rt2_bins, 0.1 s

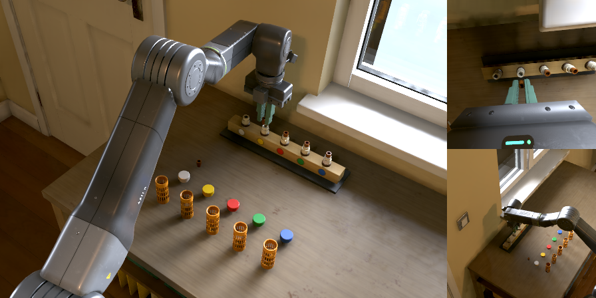R 771 64 105, -1 0 -100, 1 -100 0, 12. Base. Camera -86 -402 940, 59 40 -70, 59 -81 3

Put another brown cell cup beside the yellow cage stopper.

0 116 129 128 128 128 128 233 128 128 128
